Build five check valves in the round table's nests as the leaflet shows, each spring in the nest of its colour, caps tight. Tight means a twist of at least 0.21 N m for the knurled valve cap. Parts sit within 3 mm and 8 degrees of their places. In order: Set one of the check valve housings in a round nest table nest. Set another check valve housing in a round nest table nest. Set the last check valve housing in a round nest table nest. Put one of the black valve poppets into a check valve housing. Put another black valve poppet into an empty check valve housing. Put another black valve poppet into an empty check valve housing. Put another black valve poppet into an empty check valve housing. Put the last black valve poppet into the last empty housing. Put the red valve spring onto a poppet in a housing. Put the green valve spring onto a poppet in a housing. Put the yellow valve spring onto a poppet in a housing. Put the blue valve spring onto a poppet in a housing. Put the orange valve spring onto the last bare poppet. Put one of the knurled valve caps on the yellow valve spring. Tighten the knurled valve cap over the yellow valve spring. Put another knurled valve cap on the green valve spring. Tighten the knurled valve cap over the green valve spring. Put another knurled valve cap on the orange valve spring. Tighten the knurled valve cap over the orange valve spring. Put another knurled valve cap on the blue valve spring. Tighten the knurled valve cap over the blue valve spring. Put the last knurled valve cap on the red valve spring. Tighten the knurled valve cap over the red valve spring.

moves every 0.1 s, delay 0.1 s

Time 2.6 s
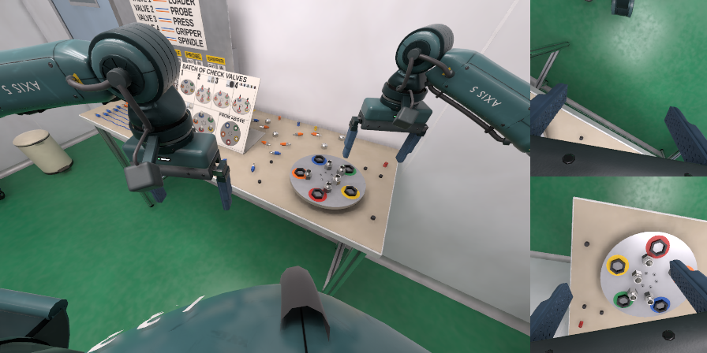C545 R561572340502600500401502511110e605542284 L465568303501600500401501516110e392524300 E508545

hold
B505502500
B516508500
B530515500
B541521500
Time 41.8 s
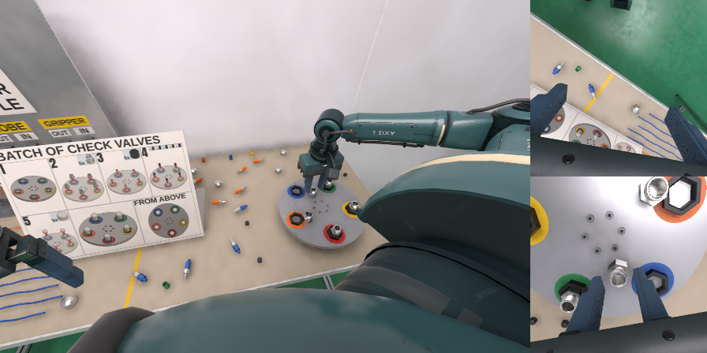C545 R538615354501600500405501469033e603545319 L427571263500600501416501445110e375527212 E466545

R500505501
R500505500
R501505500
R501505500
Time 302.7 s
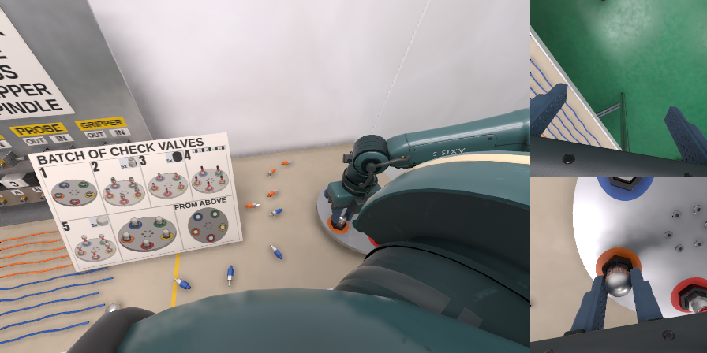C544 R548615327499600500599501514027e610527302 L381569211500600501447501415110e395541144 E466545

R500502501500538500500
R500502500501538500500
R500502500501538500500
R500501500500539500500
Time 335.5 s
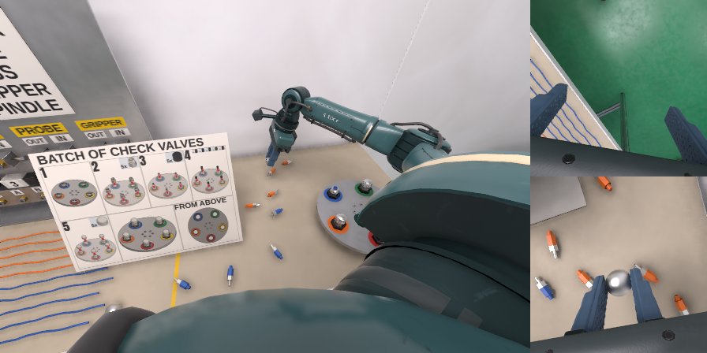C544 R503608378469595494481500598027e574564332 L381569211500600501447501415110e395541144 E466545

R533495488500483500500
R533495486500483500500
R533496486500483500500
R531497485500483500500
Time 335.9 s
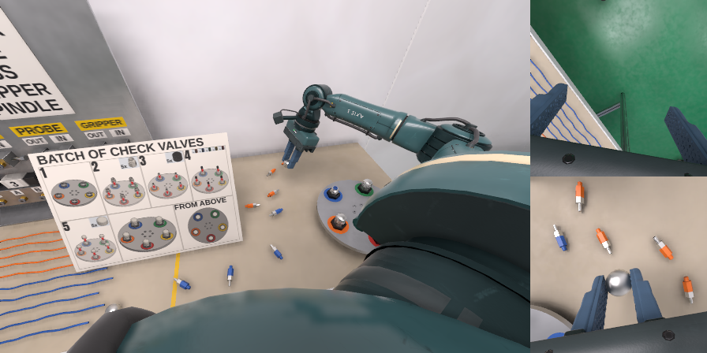C544 R515606373471595487460500591027e585558327 L381569211500600501447501415110e395541144 E466545

R530499484499483500500
R530501484499483500500
R529502484500484500500
R529502483500484499500
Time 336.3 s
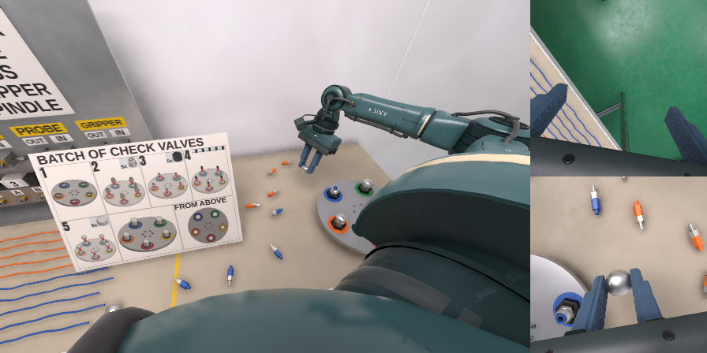C544 R529606367475595480437500578027e594552322 L381569211500600501447501415110e395541144 E466545

R529501483500483499500
R529501483500483500500
R528501483500483500500
R526501485500484500500
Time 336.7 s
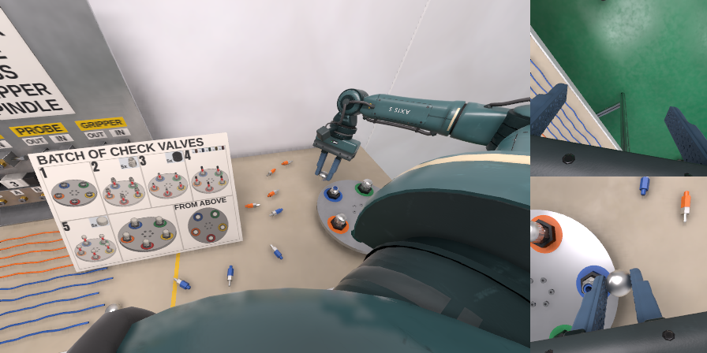C544 R543606358482595475418500557027e601543316 L381569211500600501447501415110e395541144 E466545

R521502488499485500500
R514506493499488500500
R507510496500492500500
R502509499500495499500
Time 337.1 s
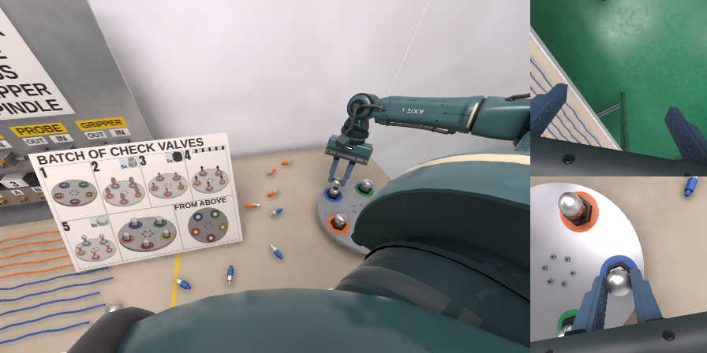C544 R550608354487595471408500540027e604537313 L381569211500600501447501415110e395541144 E466545

R501506500500496499500
R500503500
hold
hold
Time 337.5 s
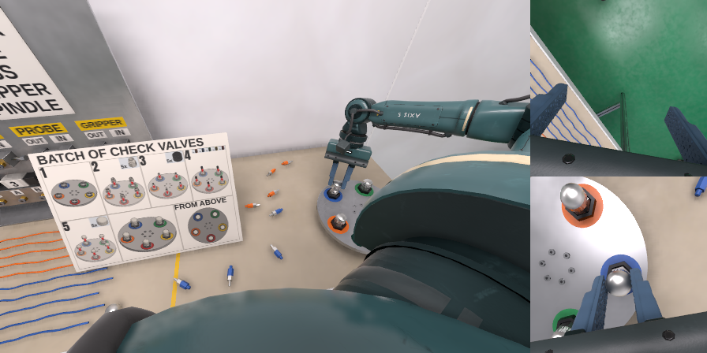C544 R551611354489595470407501536027e603538314 L381569211500600501447501415110e395541144 E466545

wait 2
R500500500
R501501500
R501502500
R500502500
R500502500
R500502500
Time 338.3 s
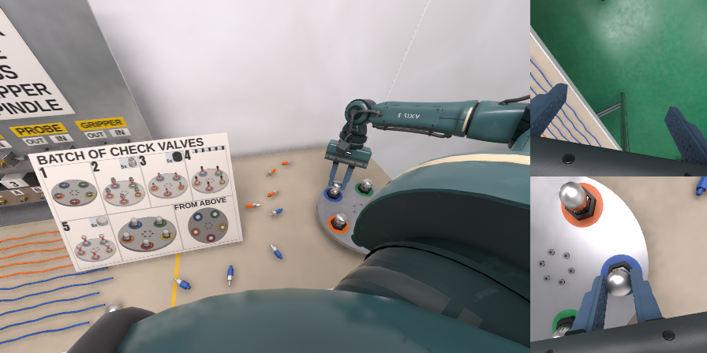C544 R551611354489595471407501536027e603538314 L381569211500600501447501415110e395541144 E466545

R500502500
hold
R500502500
R500502500
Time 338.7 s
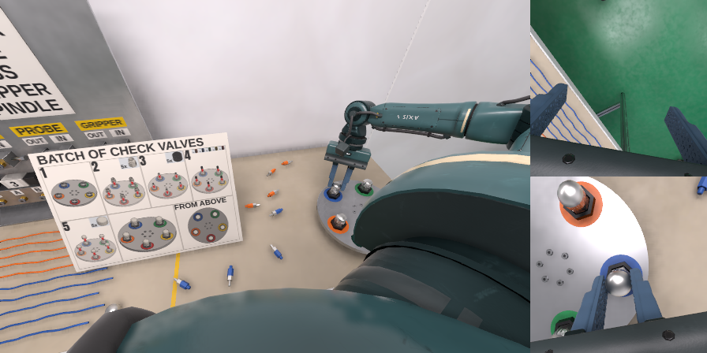C544 R551612354489595471407501536027e603539314 L381569211500600501447501415110e395541144 E466545

R500502500
R500502500
R500502500
R499502500
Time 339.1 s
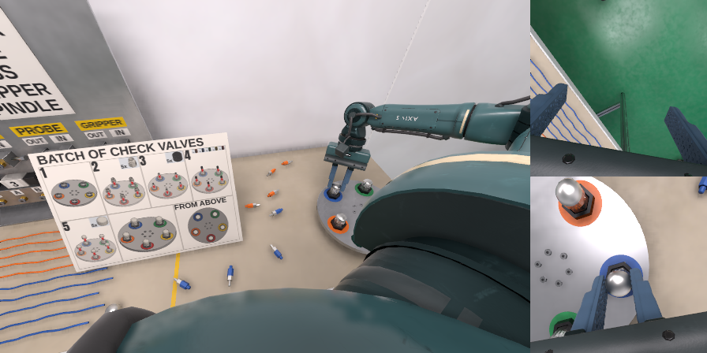C544 R551613354489595470407501536027e603539314 L381569211500600501447501415110e395541144 E466545

R499502500
R500500500
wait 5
R500500500500500500515
R499500500500500500508
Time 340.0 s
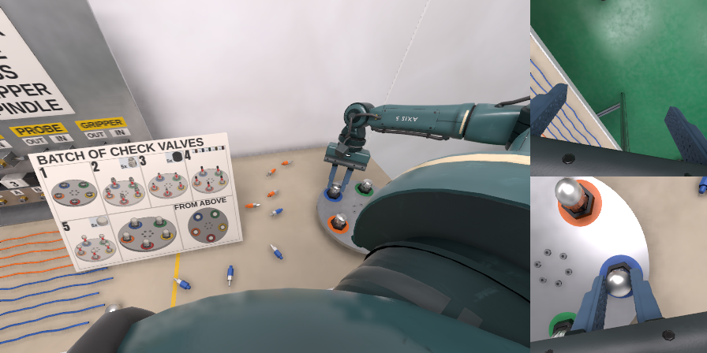C544 R551613354489595470407501536027e603539314 L381569211500600501447501415110e395541144 E466545

hold
R500500500
hold
R500500500501498500500
R500501500503496500500
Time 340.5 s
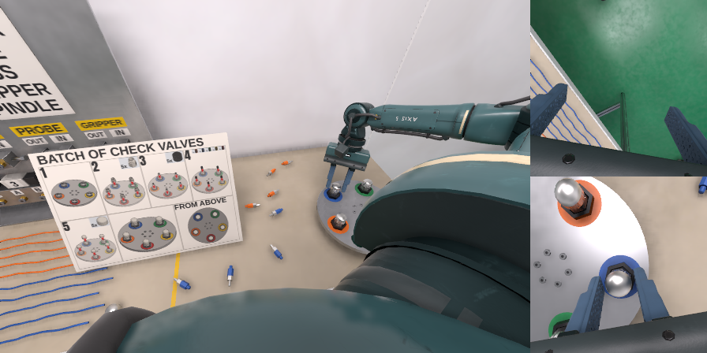C544 R551613354489595471407501536035e603539314 L381569211500600501447501415110e395541144 E466545

R500501500505494499500
R501501500507492499500
R500500500508490499500
R500500500508490498500
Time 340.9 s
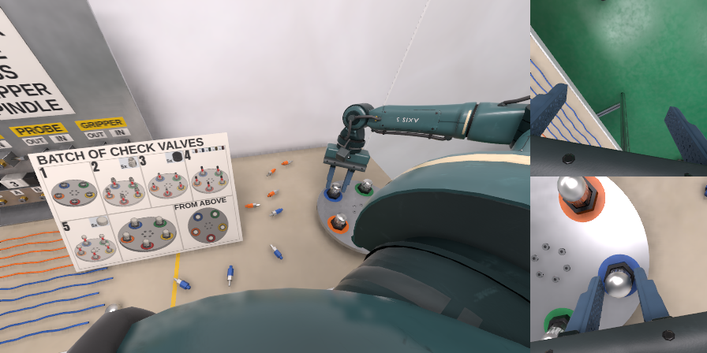C544 R551614354492596475404500529035e604538313 L381569211500600501447501415110e395541144 E466545

R501501501508490498500
R501501501508490498500
R500501500509490498500
R500501500509490498500
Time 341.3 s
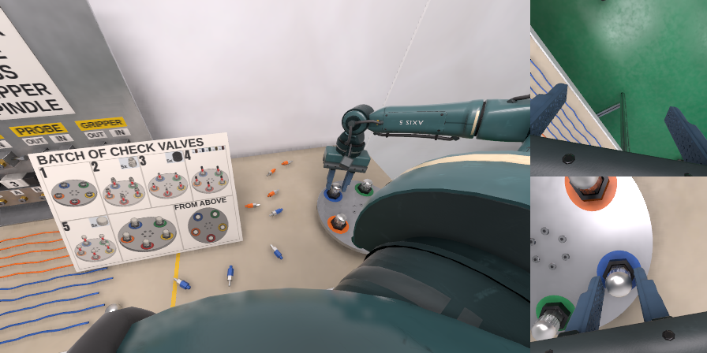C544 R551614354497599486401499514035e604535312 L381569211500600501447501415110e395541144 E466545

R500500500507491499500
R500500501505493499500
R500500501503496499500
hold
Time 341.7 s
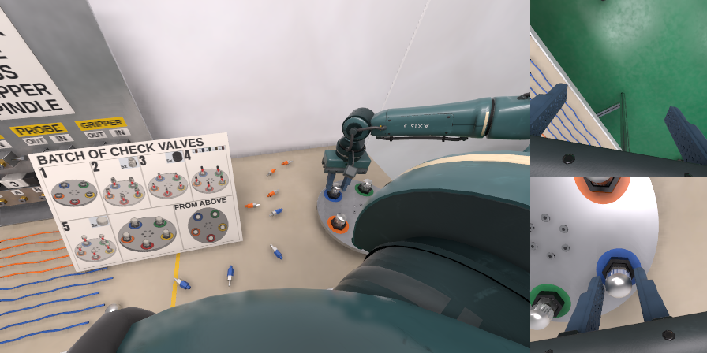C544 R551614354501600499400501499035e605532310 L381569211500600501447501415110e395541144 E466545

hold
R500500500500500501496
hold
hold
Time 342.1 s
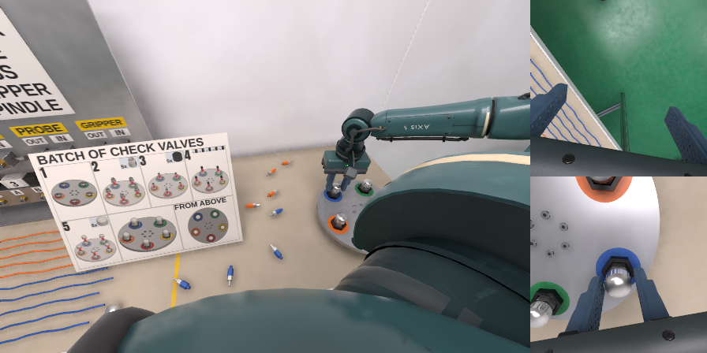C544 R551614354501600500400501498031e605532310 L381569211500600501447501415110e395541144 E466545

R501500501500500500492
hold
hold
hold
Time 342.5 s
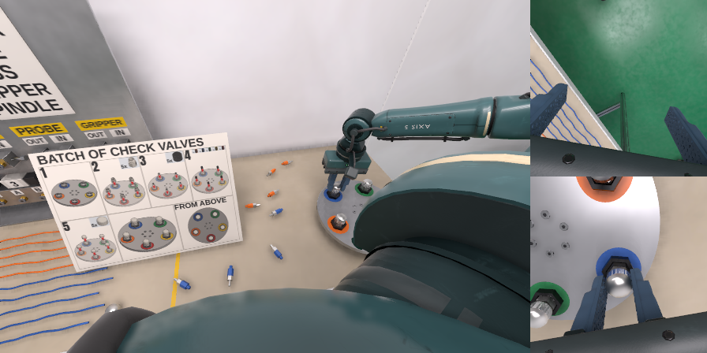C544 R551614354501600499400501498027e605531310 L381569211500600501447501415110e395541144 E466545

R500500500501503499494
R500501500500514499500
R500502501500524500500
R500503501500529500500
